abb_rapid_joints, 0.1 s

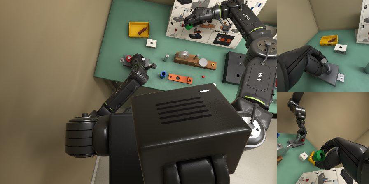R joints 72 36 -101 42 -13 76 67, 572 -202 194, 0 49 -87, -2 87 49, 28, tips 13 17 105, 20 59 105, 5 57 105, -9 36 47, -18 35 43. L joints 1 13 -43 107 -23 -69 89, 433 30 71, 22 -37 -90, -86 -51 0, 9, tips 13 -26 104, 20 -48 106, 5 -48 105, -9 -36 47, -18 -35 43. Torso joints 905. Base. Camera 119 62 1004, 15 0 -99, -2 -100 0
T_ROB_R: MoveAbsJ [71.6,36.2,-101.5,41.8,-12.8,75.9,66.9], vmax, fine, tool0;
T_ROB_R: g_MoveTo 28.3;
T_ROB_R: Set_thumb [13.5,17.4,104.6];
T_ROB_R: Set_index [19.9,59.2,105.4];
T_ROB_R: Set_middle [5.2,57.4,105.0];
T_ROB_R: Set_ring [-8.7,35.8,47.3];
T_ROB_R: Set_little [-18.3,35.2,42.9];
T_ROB_L: MoveAbsJ [0.7,13.1,-43.4,107.1,-22.8,-68.7,88.9], vmax, fine, tool0;
T_ROB_L: g_MoveTo 9.0;
T_ROB_L: Set_thumb [12.9,-26.3,104.2];
T_ROB_L: Set_index [20.4,-47.8,105.6];
T_ROB_L: Set_middle [5.3,-48.0,104.7];
T_ROB_L: Set_ring [-8.9,-36.0,46.8];
T_ROB_L: Set_little [-18.3,-34.9,42.8];
Set_torso [905.2];
Set_base [0.0,0.0,0.0];

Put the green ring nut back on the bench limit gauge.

T_ROB_R: MoveAbsJ [73.6,34.3,-104.1,48.5,-18.2,74.4,64.8], vmax, fine, tool0;
T_ROB_R: g_MoveTo 13.1;
T_ROB_R: Set_thumb [15.6,31.5,101.5];
T_ROB_R: Set_index [18.8,48.9,102.9];
T_ROB_R: Set_middle [5.5,54.4,104.0];
T_ROB_R: Set_ring [-8.5,35.3,48.0];
T_ROB_R: Set_little [-17.8,34.7,43.3];
T_ROB_L: MoveAbsJ [0.6,13.2,-43.3,107.4,-22.6,-68.6,88.8], vmax, fine, tool0;
T_ROB_L: g_MoveTo 9.9;
T_ROB_L: Set_thumb [12.9,-25.3,104.2];
T_ROB_L: Set_index [20.4,-48.8,105.5];
T_ROB_L: Set_middle [5.3,-49.0,104.7];
T_ROB_L: Set_ring [-9.1,-36.3,46.5];
T_ROB_L: Set_little [-18.0,-34.9,42.8];
Set_base [-0.1,-0.1,0.0];
